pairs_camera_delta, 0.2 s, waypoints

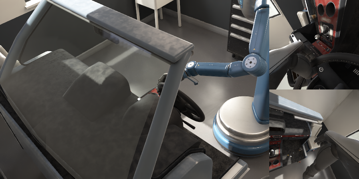R 49 -804 2020, 14 74 66, -99 6 13, 136, tips 21 -15 175, 30 148 177, 6 149 178, -18 150 173, -40 147 146. L 196 36 2094, -56 77 -30, 65 18 -74, 15, tips 20 -45 176, 29 -81 178, 6 -80 178, -18 -81 172, -39 -77 155. Camera 2513, -13 -74 -66

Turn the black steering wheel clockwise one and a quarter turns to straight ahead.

R: position x=+1 y=+0 z=+0 rotation rx=-0.1 ry=+0.0 rz=+0.0 | L: position x=+42 y=+38 z=+32 rotation rx=-11.5 ry=+15.3 rz=-4.2 grip=-14 thumb thumb_x=+5 thumb_y=-28 thumb_z=-9 index index_x=-1 index_y=+19 index_z=-7 middle middle_x=+0 middle_y=+10 middle_z=-5 ring ring_x=+1 ring_y=+4 ring_z=-2 little little_x=+0 little_y=+0 little_z=+0
